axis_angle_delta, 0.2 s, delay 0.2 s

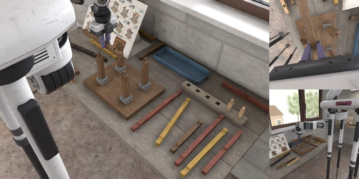R 600 230 235, 0 1 -100, 100 1 0, 17. Base. Camera 35 -552 925, 48 51 -72, 72 -69 -1

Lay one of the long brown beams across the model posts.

position: -3.1 -9.2 0.9; rotation: -0.79 0.61 0.03 0.4; gripper: 0.0
base: 0.0 0.0 0.0
